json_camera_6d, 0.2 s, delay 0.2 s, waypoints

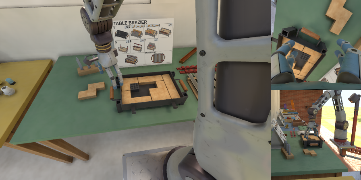R -121 -64 540, 1 65 76, -61 -60 52, 116, tips 18 -66 146, 18 66 146, -18 66 147, -18 -66 147. Base. Camera 503, 0 -65 -76
{"arm": {"position": [-0.121, -0.064, 0.540], "rotation": [-0.790, 0.469, -0.395, -0.613, -0.596, 0.518], "gripper": 0.116, "thumb": [0.018, -0.066, 0.146], "index": [0.018, 0.066, 0.146], "middle": [-0.018, 0.066, 0.147], "ring": [-0.018, -0.066, 0.147]}, "base": [0.000, 0.000, 0.000]}

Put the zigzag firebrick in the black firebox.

{"arm": {"position": [-0.192, -0.067, 0.548], "rotation": [-0.930, 0.280, -0.236, -0.366, -0.704, 0.608], "gripper": 0.116, "thumb": [0.018, -0.066, 0.146], "index": [0.018, 0.067, 0.146], "middle": [-0.018, 0.066, 0.147], "ring": [-0.018, -0.066, 0.147]}, "base": [0.000, 0.000, 0.000]}
